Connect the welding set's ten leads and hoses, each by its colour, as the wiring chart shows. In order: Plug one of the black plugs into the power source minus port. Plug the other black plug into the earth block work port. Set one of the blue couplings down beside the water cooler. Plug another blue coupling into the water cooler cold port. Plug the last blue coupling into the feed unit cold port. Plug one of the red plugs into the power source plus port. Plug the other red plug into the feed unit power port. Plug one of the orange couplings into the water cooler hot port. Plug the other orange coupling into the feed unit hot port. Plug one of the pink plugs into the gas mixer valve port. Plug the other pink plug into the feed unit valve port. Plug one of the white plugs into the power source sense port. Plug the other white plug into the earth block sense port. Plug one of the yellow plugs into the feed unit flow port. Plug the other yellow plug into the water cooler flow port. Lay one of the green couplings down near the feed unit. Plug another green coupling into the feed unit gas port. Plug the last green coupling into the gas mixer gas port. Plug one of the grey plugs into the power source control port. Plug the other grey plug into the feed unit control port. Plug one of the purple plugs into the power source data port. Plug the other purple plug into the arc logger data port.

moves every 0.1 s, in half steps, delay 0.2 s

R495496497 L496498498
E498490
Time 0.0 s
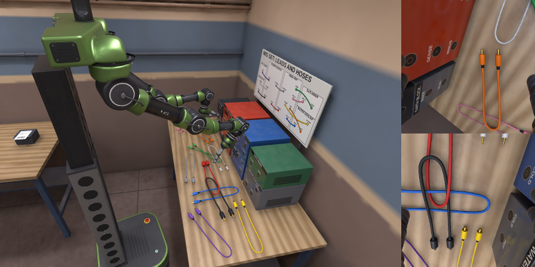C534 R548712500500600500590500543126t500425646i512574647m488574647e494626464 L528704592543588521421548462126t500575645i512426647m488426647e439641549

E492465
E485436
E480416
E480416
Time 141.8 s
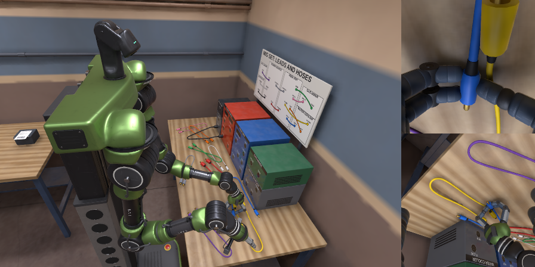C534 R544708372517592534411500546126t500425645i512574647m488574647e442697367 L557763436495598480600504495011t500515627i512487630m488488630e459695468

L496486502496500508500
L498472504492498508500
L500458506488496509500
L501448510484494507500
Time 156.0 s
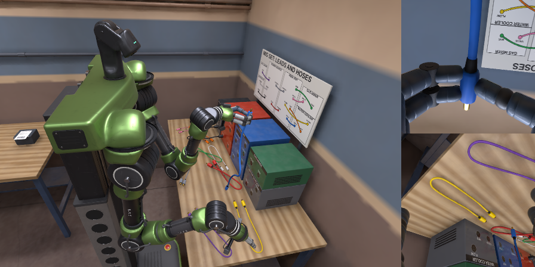C534 R544708372517592534411500546126t500425645i512574647m488574647e442697367 L558610452598514510490499599010t500514627i512487630m488487630e478682446

L496498502
hold
hold
hold
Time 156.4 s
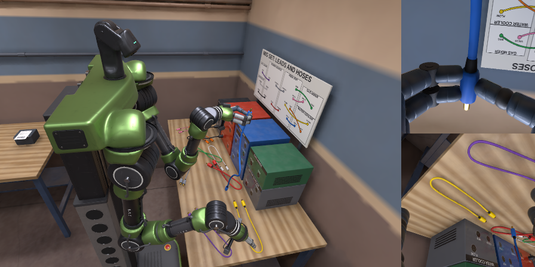C534 R544708372517592534411500546126t500425645i512574647m488574647e442697367 L558610453598514510490499599010t500514627i512487630m488487630e478682446

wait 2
L498504502
L500514504498498502500
L502532508498498504500
L505548512498498506500
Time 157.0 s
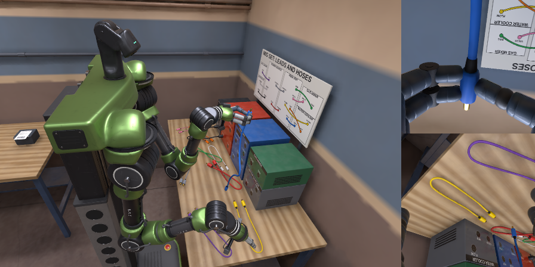C534 R544708372517592534411500546126t500425645i512574647m488574647e442697367 L558610453598514510490500599010t500514627i512487630m488487630e478683447

L507566516498498508500
L507576518499498510500
L501584518497498512500
L495586518497498516500
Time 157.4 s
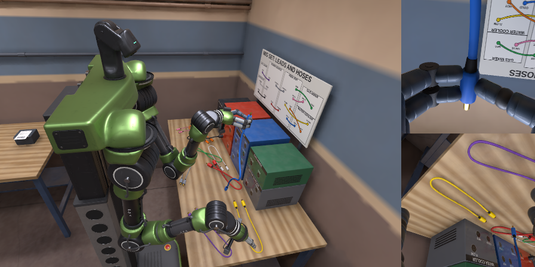C534 R544708372517592534411500546126t500425645i512574647m488574647e442697367 L559618454598518511488500599010t500514627i512487630m488487630e473686451

L487586519497498520500
L481584519497498522500
L475584517497498524500
L471582518497500524500
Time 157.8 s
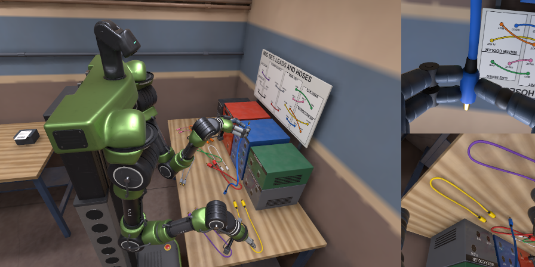C534 R544708372517592534411500546126t500425645i512574647m488574647e442697367 L559632457596526512487501599010t500514627i512487630m488487630e466691456

L467582518497500526500
L467582518497500526500
L467582518495498526500
L467582518495498526500t500487493i500513491
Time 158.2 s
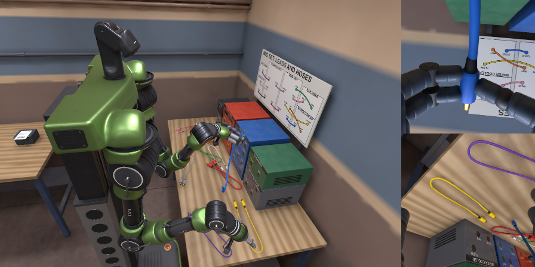C534 R544708372517592534411500546126t500425645i512574647m488574647e443697367 L555646460591539512487500599010t500514627i512487630m488487630e459694461

L469582520495498526500
L471582522498498528500
L477582523498498528500
L481582525496498528500
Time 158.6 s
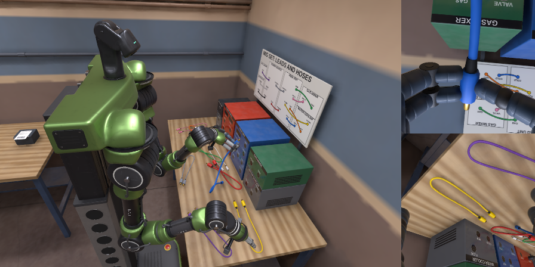C534 R544708372517592534411500546126t500425645i512574647m488574647e443697367 L550660463585552512486501599010t500514627i512487630m488488630e453696465

L490580529495498526500
L494582534495498526500
L500580536495498526500
L504580540495498526500
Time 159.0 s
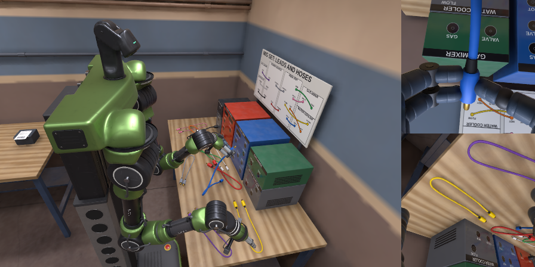C534 R544708372517592534411500546126t500425645i512574647m488574647e443697367 L547674467576564511485501599010t500514627i512487630m488488630e449697468

L506580542495498526500
L508580542497498526500
L510578542497496526500
L510578544495496526500
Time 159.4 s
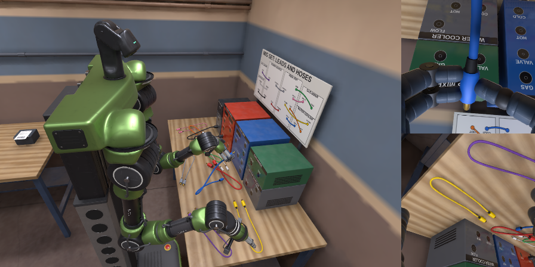C534 R544708372517592534411500546126t500425645i512574647m488574647e443697367 L548687473566575510484501599010t500514627i512487630m488488630e448697470

L512578543495496526500
L510576544495498524500
L510572540495498522500
L510562536497498520500
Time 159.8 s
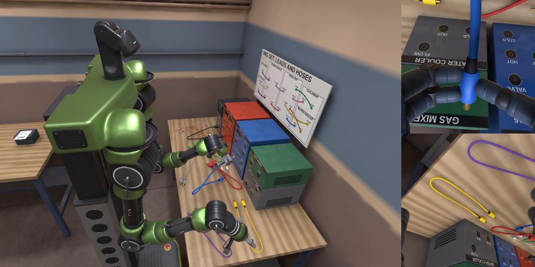C534 R544708372517592534411500546126t500425645i512574647m488574647e443697367 L550700480554584509482501598010t500514627i512487630m488488630e450697471

L508548528497498516500
L503534518499498512500
L501518512
hold
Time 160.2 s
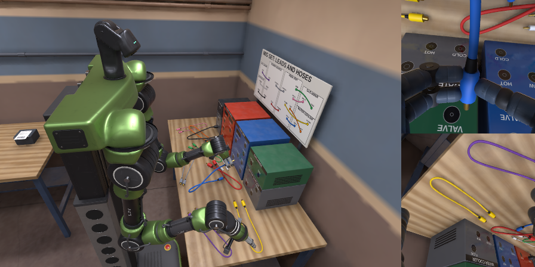C534 R544708372517593534411500546126t500425645i512574647m488574647e442697367 L552710485545589508481501598010t500514627i512487630m488488630e452696472

L498502502
hold
hold
hold
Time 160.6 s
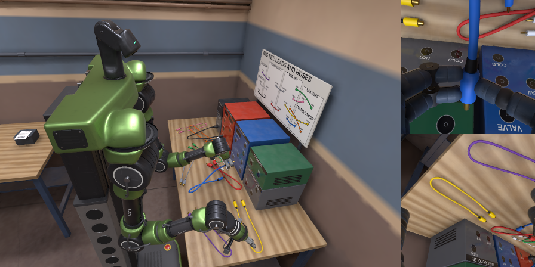C534 R544708372517592534411500546126t500425645i512574647m488574647e442697367 L552712486543590508480500598010t500514627i512487630m488488630e453696472

hold
L498498498
L500498498
hold
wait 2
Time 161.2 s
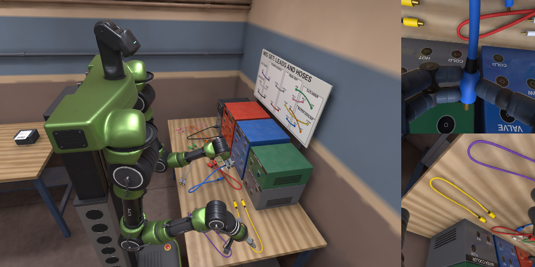C534 R544708372517593534411500546126t500425645i512574647m488574647e442697367 L552712486543590508480500598010t500514627i512487630m488488630e453696472

L500506498t500488494i500512493m500511494
L504514498498500504500t500490495i500511493m500510495
L510530497498500508500t500491496i500510494m500508495
L518544497497500510500t500492497i500509495m500508496
L526560495497500514500i500508495m500507496
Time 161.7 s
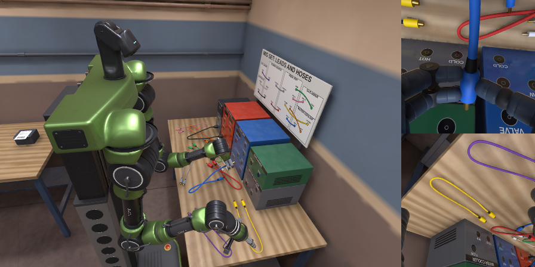C534 R544708372518592534411500546126t500425645i512574647m488574647e443697367 L553714485541591508480500598010t500515628i512487630m488488630e454696472

L530572492497500516500t500493496
L532578492497500518500i500507496m500506497
L532580492497500518500t500493496
L532580494495502520500
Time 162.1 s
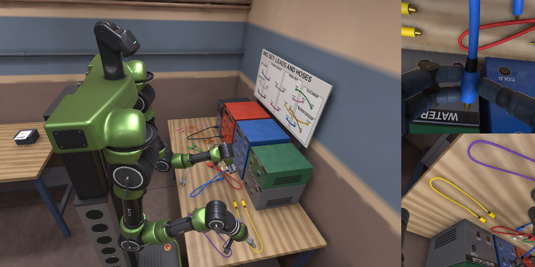C534 R544708372517593534411500546126t500425645i512574647m488574647e443697367 L557725484533594506480500598011t500515628i512487630m488488630e459695472

L532580494495502518500m500505497
L534580494497500518500
L532580492497500518500
L532576492497500518500i500506496
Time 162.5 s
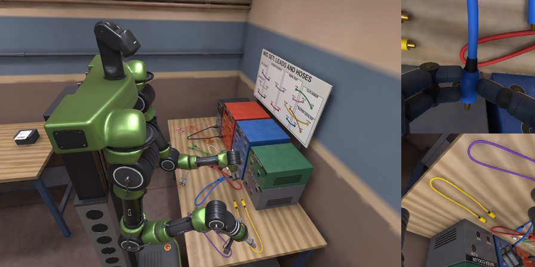C534 R544708372517593534411500546126t500425645i512574647m488574647e442697367 L563739483523597504480501598011t500515628i512487630m488488630e467692471

L528566494497500516500
L520550497497500512500
L512534497
L506518498
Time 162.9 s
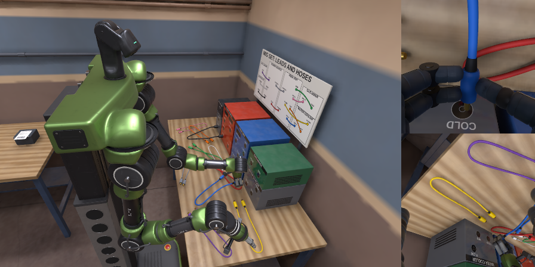C534 R544708372517593534411500546126t500425645i512574647m488574647e442697367 L567750482514599503480500598011t500515628i512487630m488488630e477687471

hold
hold
hold
hold
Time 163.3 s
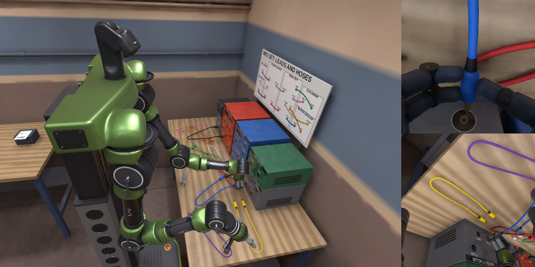C534 R544708372517592534411500546126t500425645i512574647m488574647e442697367 L568753482512599502480500598011t500515628i512487630m488488630e479686470

L502500502
L506500502
L508500502
L510500501500502500500
L510500501
L512500503500502498500
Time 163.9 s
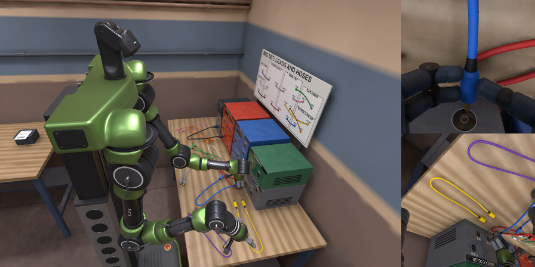C534 R544708372517592534411500546126t500425645i512574647m488574647e442697367 L569753482512599502480500598011t500515628i512487630m488488630e481685470

L512500503
L512500503i500506497m500505498
L510500501
L510500501500502498500
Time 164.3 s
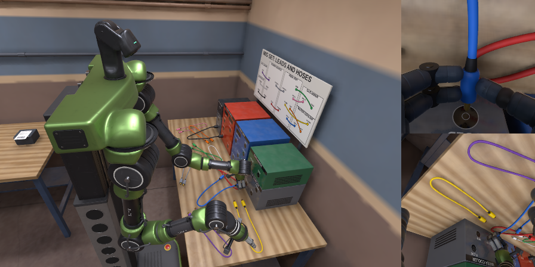C534 R544708372517592534411500546126t500425645i512574647m488574647e442697367 L572753482513599502481501598011t500515628i512487630m488488630e483684471

L510500501
L508500502
hold
L502498502
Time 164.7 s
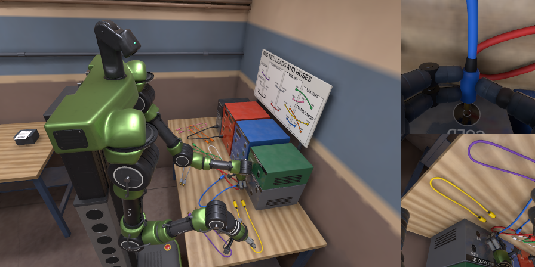C534 R544708372517592534411500546126t500425645i512574647m488574647e442697367 L574754482514599502482501598011t500515628i512487630m488487630e484683471

L502498502
L502498502
L502498502
Lt500492495
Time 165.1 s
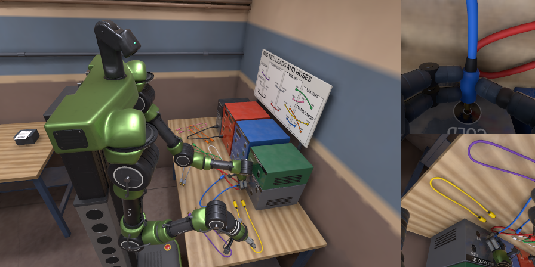C534 R544708372517592534411500546126t500425645i512574647m488574647e442697367 L574754483514599502482501598011t500515628i512487630m488487630e485683471

L502498500
hold
L502498500
L502498502
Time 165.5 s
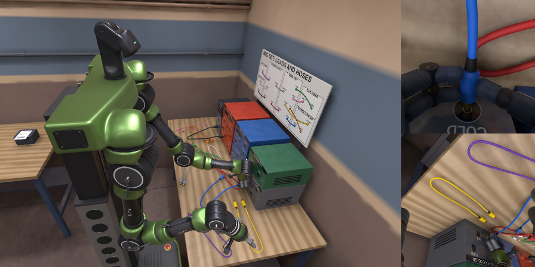C534 R544708372517592534411500546126t500425645i512574647m488574647e442697367 L575754483514599502482501598011t500515628i512487630m488487630e486683471

L504498502
hold
L504498502
hold
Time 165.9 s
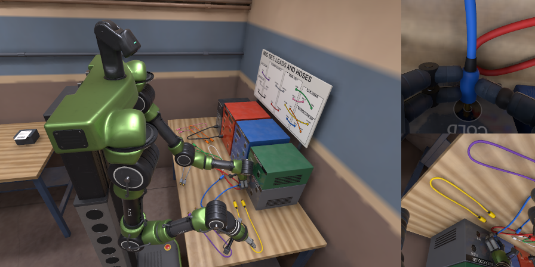C534 R544708372517592534411500546126t500425645i512574647m488574647e442697367 L576754483514599502482501598011t500515627i512487630m488487630e486682471

L502498500
L502498500
hold
hold
Lt500492495i500507496m500506497
